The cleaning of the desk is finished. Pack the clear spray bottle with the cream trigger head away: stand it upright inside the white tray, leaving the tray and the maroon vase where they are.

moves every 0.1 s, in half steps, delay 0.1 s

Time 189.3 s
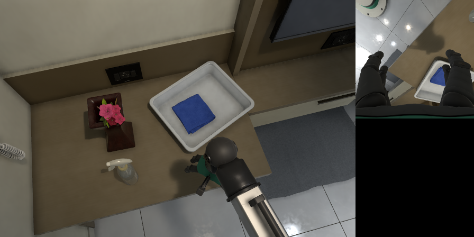C565 R525714300500600500414500551126t518426647i518574647m482574647r482426647e536653278

hold
R494500500504506502500
R484500503508514505500
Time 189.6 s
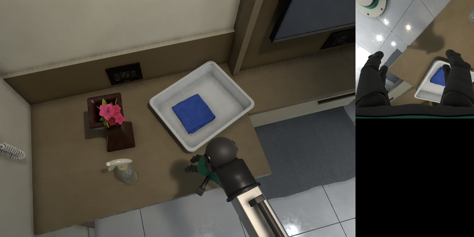C565 R525714300500600501414500552126t518426647i518574647m482574647r482426647e536653278

R474498506513524509500
R465496509519534513500
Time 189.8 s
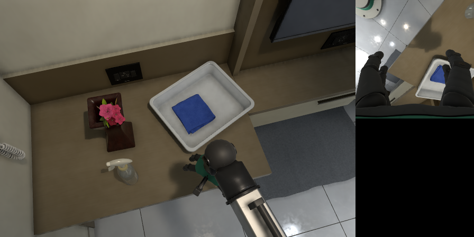C565 R522714301498600505418495557126t518426647i518574647m482574647r482426647e535653276

R457492509521538517500
R454490507522538520500
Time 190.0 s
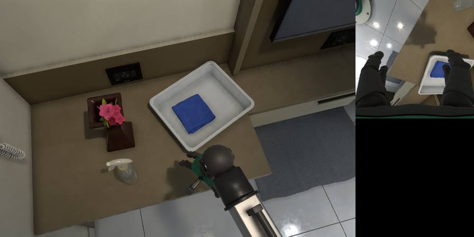C565 R518714302493599513428486568126t518426647i518574647m482574647r482426647e534653273

R454486507520538523500
R456484505518538525500
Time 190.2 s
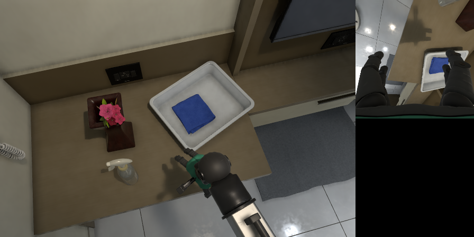C565 R513713303488597522440475576126t518426647i518574647m482574647r482426647e532653269

R456480503518538529500
R458478501516536531500
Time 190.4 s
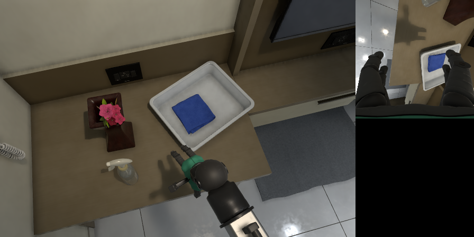C565 R507711304483594531455465582126t518426647i518574647m482574647r482426647e531653265

R458476499514534531500
R456472499512534533500
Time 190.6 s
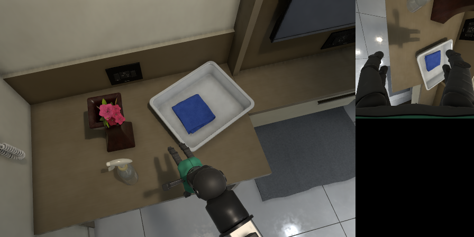C565 R502708304477589539471456585126t518426647i518574647m482574647r482426647e530653260

R458470497511532535500
R460468495509530537500
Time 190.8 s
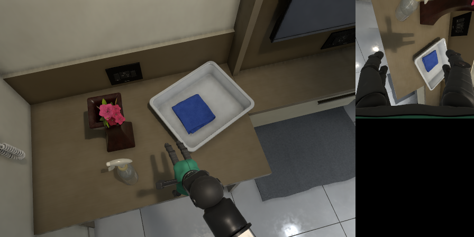C565 R497704305471584546489449585126t518426647i518574647m482574647r482426647e529653256

R459466493509530537500
R461462491507528540500
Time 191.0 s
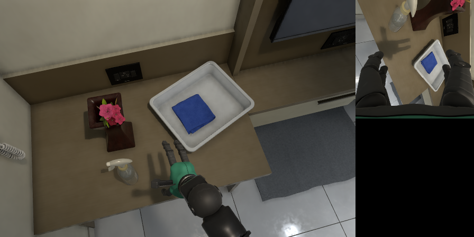C565 R492701304465578552506446584126t518426647i518574647m482574647r482426647e528653252

R463460489505526542500
R465458487505524542500
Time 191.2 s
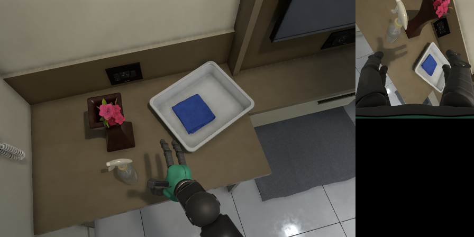C565 R488696303460571558524447581126t518426647i518574647m482574647r482426647e527653248

R465456485503522542500
R467456482501520544500
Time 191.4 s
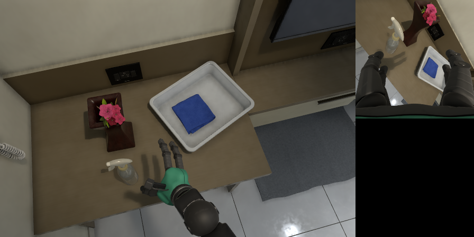C565 R484691302455563563540451577126t518426647i518574647m482574647r482426647e527653244

R468454480499518546500
R472452478499516546500
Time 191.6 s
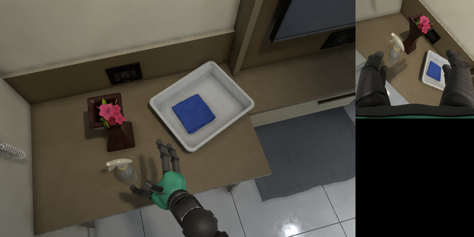C565 R480686300450555567553459574126t518426647i518574647m482574647r482426647e526653240

R474452476497514546500
R476452476497514546500
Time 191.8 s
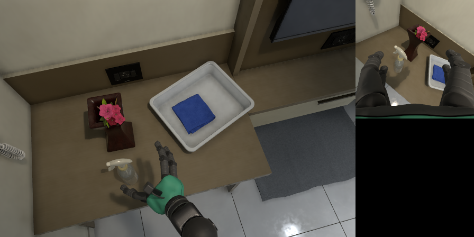C565 R477681297445546570564470571126t518426647i518574647m482574647r482426647e526653236

R480454477497510542500
R482460477497506536500
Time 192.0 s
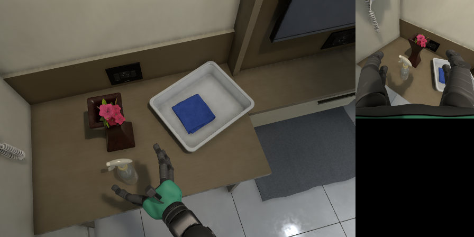C565 R474675295441537572572483567126t518426647i518574647m482574647r482426647e526653232

R487470481496504528500
R491478487497504520500
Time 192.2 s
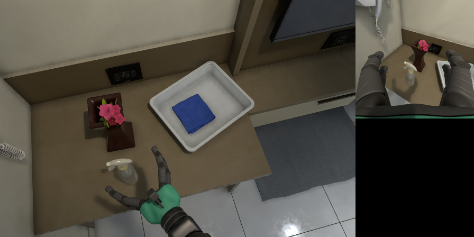C565 R472671292438530573575494566126t518426647i518574647m482574647r482426647e526653229

R495486492499502512500
hold
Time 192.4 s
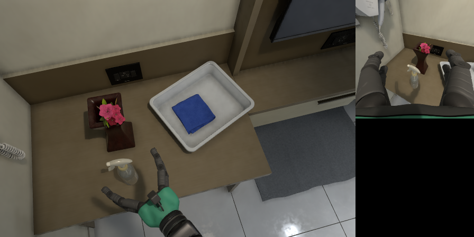C565 R472669291438527573576499565126t518426647i518574647m482574647r482426647e526653227

hold
hold
hold
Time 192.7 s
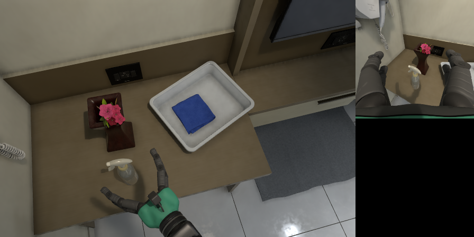C565 R471669291437526573576500565126t518426647i518574647m482574647r482426647e526653227

R500508500e500508500
R500516500e500518500
R500526500e500526500
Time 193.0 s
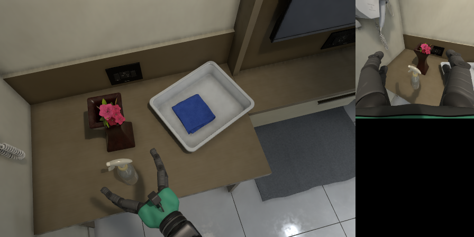C565 R471669291437526573576500565126t518426647i518574647m482574647r482426647e526654227

R500532500e500534500
R500540500e500538500
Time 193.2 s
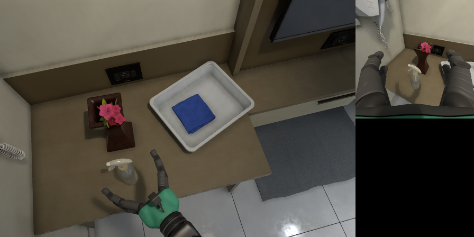C565 R471672291437526573576500565126t518426647i518574647m482574647r482426647e526656227

R500546500e498542502
R500552500e498542502
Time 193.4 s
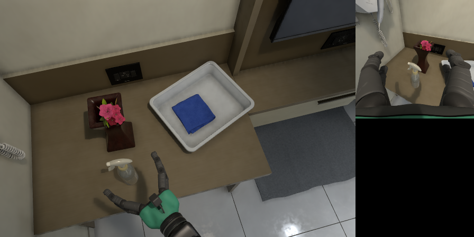C565 R471676291437526573576500565126t518426647i518574647m482574647r482426647e526661227

R500552500e498542502
R500550500e498542502
